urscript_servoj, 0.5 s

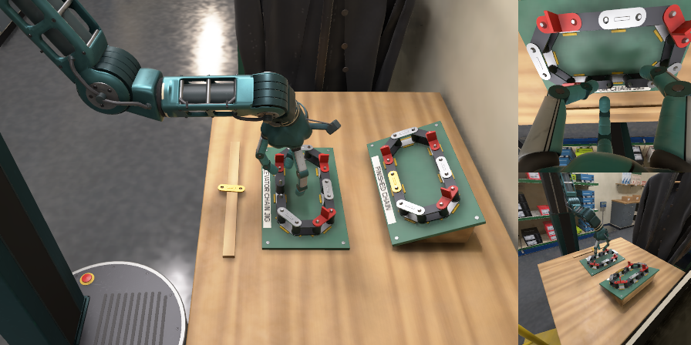R joints 7 22 72 36 -75 116, 543 10 74, 0 1 -100, -59 -81 -1, 54, tips 0 -19 152, 58 33 153, -17 10 152. Torso joints 839. Base. Camera 453 -681 752, 4 71 -70, 100 -5 1
servoj([0.1173, 0.3856, 1.2566, 0.6274, -1.3072, 2.0258])
rq_move(163)
set_thumb([0.000, -0.019, 0.152])
set_index([0.058, 0.033, 0.153])
set_middle([-0.017, 0.010, 0.152])
set_torso([0.839])
set_base([0.000, 0.000, 0.0000])

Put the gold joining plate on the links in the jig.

servoj([0.1356, 0.3113, 1.3703, 0.6847, -1.5088, 1.8279])
rq_move(162)
set_thumb([0.000, -0.020, 0.152])
